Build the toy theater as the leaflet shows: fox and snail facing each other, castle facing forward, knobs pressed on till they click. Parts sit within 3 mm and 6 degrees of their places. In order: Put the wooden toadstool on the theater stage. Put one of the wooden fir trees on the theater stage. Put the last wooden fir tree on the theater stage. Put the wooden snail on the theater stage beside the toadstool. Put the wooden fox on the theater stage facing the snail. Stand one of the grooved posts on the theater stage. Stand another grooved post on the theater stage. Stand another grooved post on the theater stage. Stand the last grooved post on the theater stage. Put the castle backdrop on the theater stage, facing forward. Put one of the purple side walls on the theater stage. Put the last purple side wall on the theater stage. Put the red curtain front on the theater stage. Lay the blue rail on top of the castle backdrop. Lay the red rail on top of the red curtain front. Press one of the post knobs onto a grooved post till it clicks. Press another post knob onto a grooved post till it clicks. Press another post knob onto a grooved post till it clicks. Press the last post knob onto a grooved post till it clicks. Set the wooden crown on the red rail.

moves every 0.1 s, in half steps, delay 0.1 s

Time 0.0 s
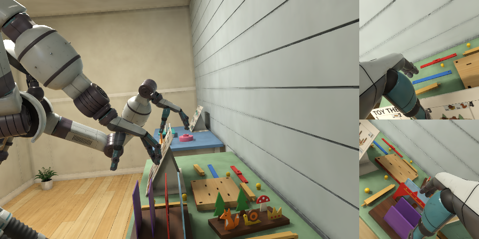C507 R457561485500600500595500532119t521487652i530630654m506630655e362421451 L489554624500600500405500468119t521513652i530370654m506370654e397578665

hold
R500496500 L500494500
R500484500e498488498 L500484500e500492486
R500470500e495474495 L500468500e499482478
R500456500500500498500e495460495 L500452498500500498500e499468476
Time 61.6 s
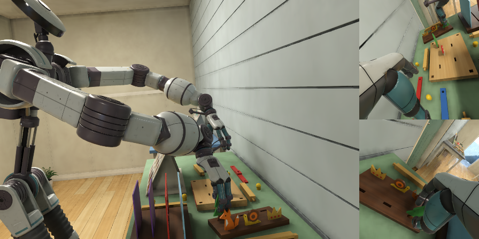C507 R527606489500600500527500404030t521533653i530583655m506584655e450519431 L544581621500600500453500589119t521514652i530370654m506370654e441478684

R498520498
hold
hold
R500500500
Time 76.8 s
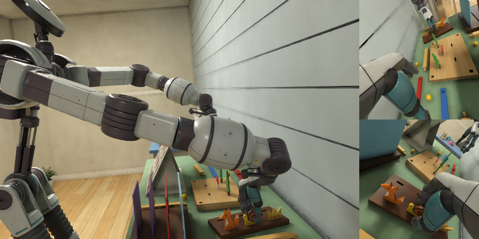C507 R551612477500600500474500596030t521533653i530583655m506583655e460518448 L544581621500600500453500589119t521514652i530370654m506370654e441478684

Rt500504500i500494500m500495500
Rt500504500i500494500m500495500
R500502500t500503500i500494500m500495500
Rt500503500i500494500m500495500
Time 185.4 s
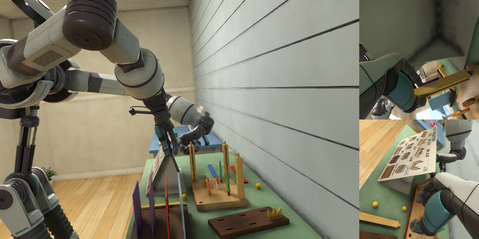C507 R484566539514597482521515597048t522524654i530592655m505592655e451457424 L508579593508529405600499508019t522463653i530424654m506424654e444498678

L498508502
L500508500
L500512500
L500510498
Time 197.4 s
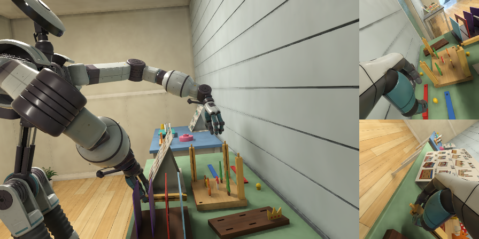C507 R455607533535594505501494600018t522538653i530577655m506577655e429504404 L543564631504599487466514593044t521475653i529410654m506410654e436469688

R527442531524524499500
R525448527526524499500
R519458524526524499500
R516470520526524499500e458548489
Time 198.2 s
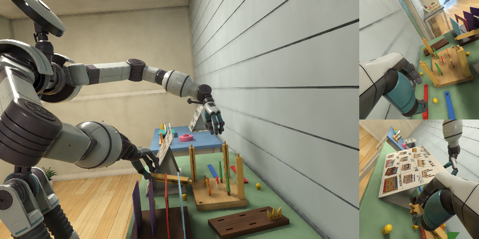C507 R464590544538590523533464587018t522538653i530577655m506577655e415519399 L543564631504599487466514593044t521475653i529410654m506410654e436469688

R512480512524524499500
R512480512524524499500
R512480514524526497500
R512480512524526497500
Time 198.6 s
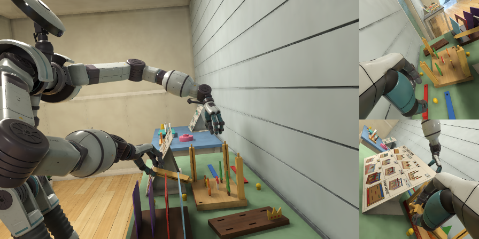C507 R467585546542585531546450573018t522539653i530577655m506577655e406530400 L543564631504599487466514593044t521475653i529410654m506410654e436469688

R512480512524524497500
R514480512524524499500e466552519
R514480514524526499500
R514480512524526497500
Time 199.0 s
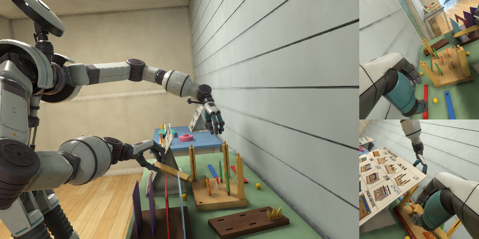C507 R470581549547580538558440555018t522539653i530577655m506577655e399540403 L543564631504599487466514593044t521475653i529410654m506410654e436469688

R512482510524524497500e469556527
R514484504524524499500
R516486498524526499500
R518488494524526499500
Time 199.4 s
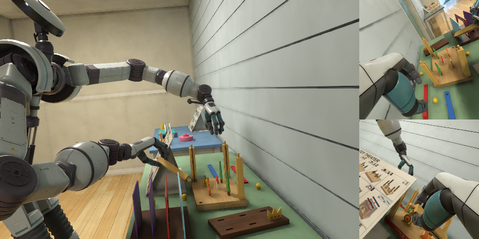C507 R473576551554573542565432534018t522539653i530577655m506577655e393551408 L543564631504599487466514593044t521475653i529410654m506410654e436469688

R518486492524526499500
R520484491524524499500e473542531
R520486493524524499500
R520488491522526499500
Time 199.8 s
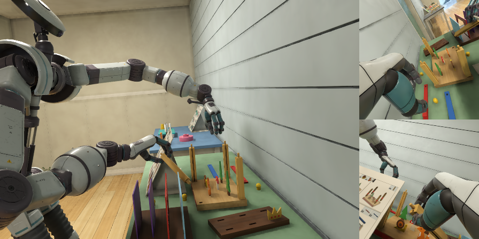C507 R477573549561566544569429510018t522539653i530577655m506577655e386559413 L543564631504599487466514593044t521475653i529410654m506410654e436469688

R520488491522526499500e475542539
R518486490524526499500
R520486489524524499500
R520488490522526499500
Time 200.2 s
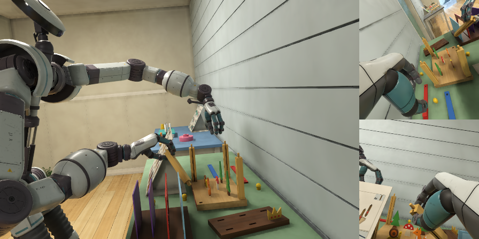C507 R482569547569559543569429486018t522539653i530577655m506577655e382567421 L543563631504599487466514593044t521475653i529410654m506410654e436469688

R520486493522526499500e487542550
R520484493524526499500
R520484493524524499500
R520486493522524499500
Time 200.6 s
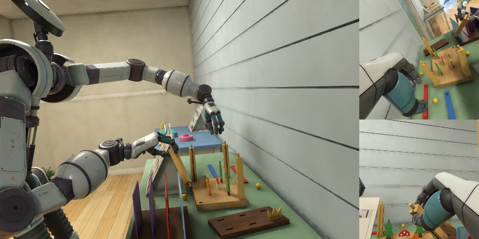C507 R486566545576552540565434463018t522539653i530577655m506577655e378575430 L543564631504599487466514593044t521475653i529410654m506410654e436469688

R520486493522524499500
R522486493524526501500
R522488491524526501500e496534564
R522492487522526501500
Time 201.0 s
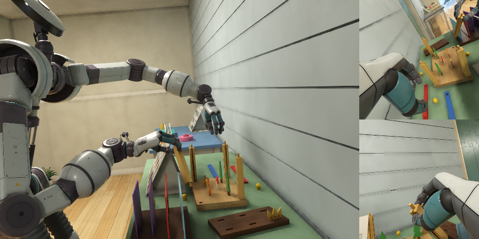C507 R490563543582546535557442442018t522539653i530577655m506577655e376583442 L543564631504599487466514593044t521475653i529410654m506410654e436469688

R522496483522526499500
R521502479524524499500
R521506477524524499500
R521508475522524501500e497520552
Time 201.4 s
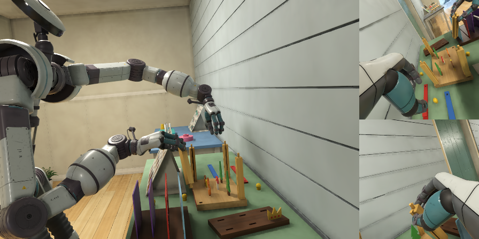C507 R495562539587541528546453425018t522539653i530577655m506577655e374588453 L543564631504599487466514593044t521475653i529410654m506410654e436469688

R521508475522526501500
R521506475522526501500
R523506477524526501500
R521504475524524499500e505512554
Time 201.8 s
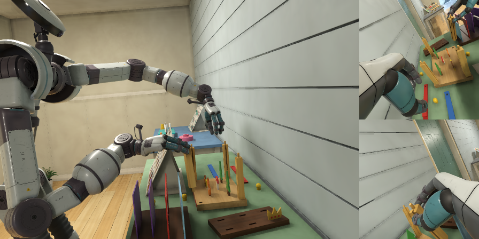C507 R500564534591537519533467411018t522539653i530577655m506577655e373592464 L543564631504599487466514593044t521475653i529410654m506410654e436469688

R521504475522522499500
R519502478520522501500
R518502482518520502500
R516502486514518502500e517502530
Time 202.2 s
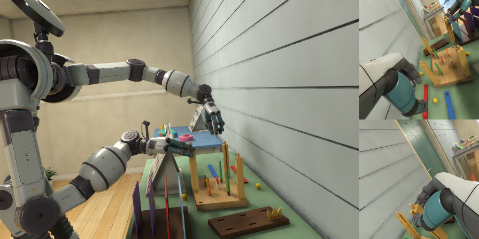C507 R504564529593535511518482403018t522539653i530577655m506577655e374595474 L543564631504599487466514593044t521475653i529410654m506410654e436469688

R514502486512514500500e526498511
R512502488512512500500e528496503
R510506488510510502500e524496501
R510500492508508502500
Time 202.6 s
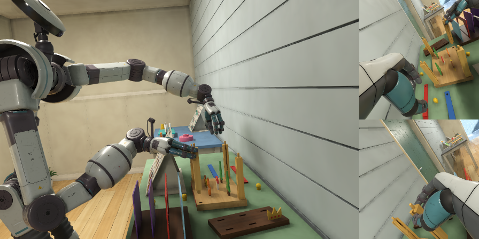C507 R507565525594534505508492401018t522539653i530577655m506577655e378595478 L543564631504599487466514593044t521475653i529410654m506410654e436469688

R508500494506506500500
R502502498
R500500498500502500500
hold
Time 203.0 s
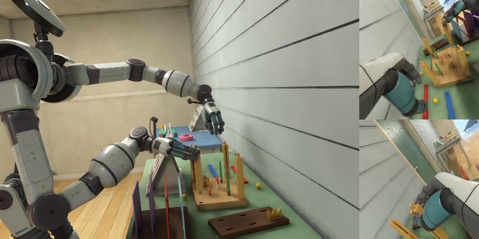C507 R508565524594534502504496400018t522539653i530577655m506577655e380594479 L543564631504599487466514593044t521475653i529410654m506410654e436469688

hold
Rt500519494
R500504502
R500514502
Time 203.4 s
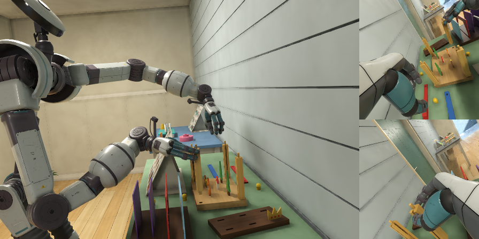C507 R508565524594535502503496400018t522539653i530577655m506577655e380594480 L543564631504599487466514593044t521475653i529410654m506410654e436469688

R500522502
R500524500e496500490
R502522500500498502500
R502522498
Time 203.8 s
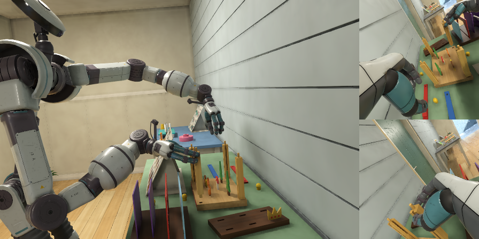C507 R508569524594535502503496400018t521539653i530577654m506577655e379595479 L543564631504599487466514593044t521475653i529410654m506410654e436469688

R502522500
R500516500
R500510500
hold
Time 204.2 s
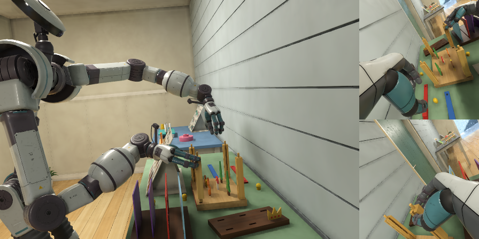C507 R509573524593535502504496400018t521539653i530577654m506577655e378595478 L543564631504599487466514593044t521475653i529410654m506410654e436469688

hold
hold
R498500500502498500500
R498500500504498500500
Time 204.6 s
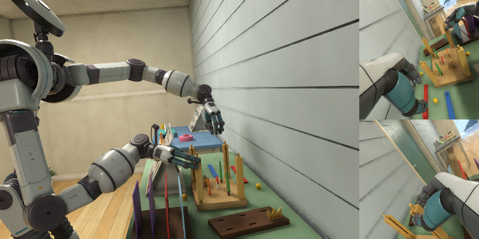C507 R509574524593536502504496400018t521539653i530577654m506577655e378595478 L543564631504599487466514593044t521475653i529410654m506410654e436469688

R498500498
R500500498502500500500t502519494
R500500498
hold
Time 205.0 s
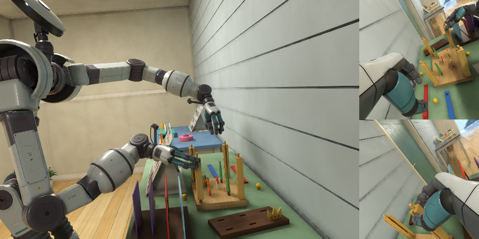C507 R508574524593535504505498400018t521539653i530577654m506577655e377595478 L543564631504599487466514593044t521475653i529410654m506410654e436469688

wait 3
R500502500
hold
R498502498
R498502500
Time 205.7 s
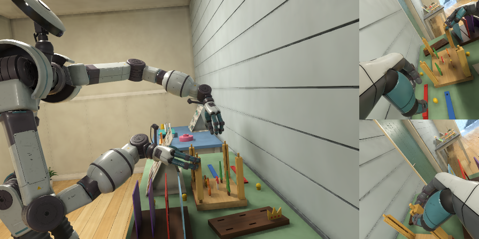C507 R508574524593535504505498400018t521539653i530577654m506577655e377595478 L543564631504599487466514593044t521475653i529410654m506410654e436469688

hold
R500502500
R500502498
R500506498
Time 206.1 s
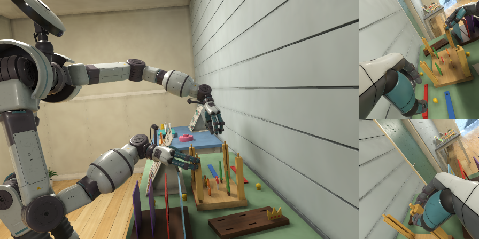C507 R508574524593535504505498400018t521539653i530577654m506577655e377595478 L543564631504599487466514593044t521475653i529410654m506410654e436469688

R500508500
R500510500
R502510500
R502510500
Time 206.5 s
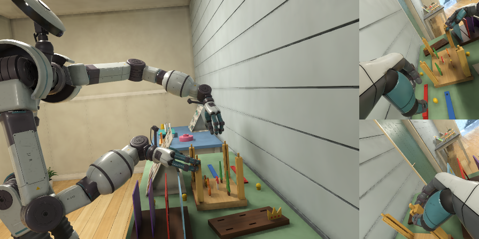C507 R508576523593535504505498400018t521539653i530577654m506577655e376595477 L543564631504599487466514593044t521475653i529410654m506410654e436469688

R500508500
R498508502e500498494
R498506502
R500506500
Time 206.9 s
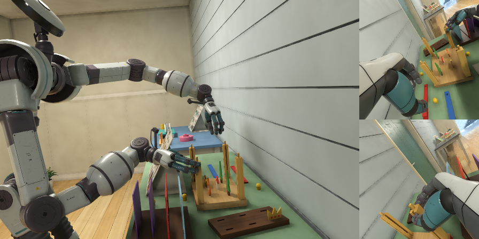C507 R508578524593535504505498400018t521539653i530577654m506577655e376595477 L543564631504599487466514593044t521475653i529410654m506410654e436469688

hold
R500500500
hold
hold
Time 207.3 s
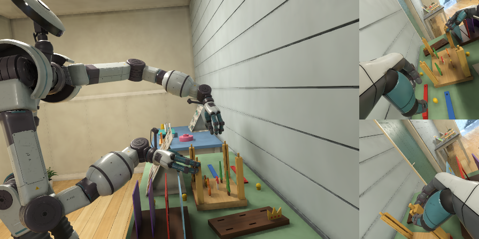C507 R508578524593535504505498400018t522538653i530577654m506577655e376595477 L543564631504599487466514593044t521475653i529410654m506410654e436469688

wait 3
Rt502517495m500494498
Rt501508498i500495498m500497499
Rt500499500i500501500m501500500
Rm500501500
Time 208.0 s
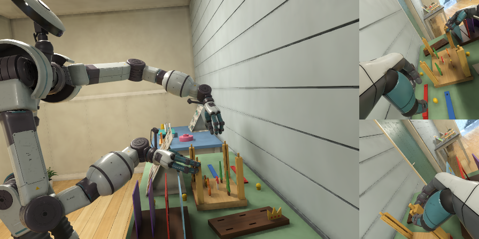C507 R508578524593535504505498400019t522538653i530577654m506577655e376595477 L543564631504599487466514593044t521475653i529410654m506410654e436469688

Ri500501500m500501500
Rt500500499i500501500m500501500
Rt500499500i500502500m500502500
Rt500495500i500506500m500506500
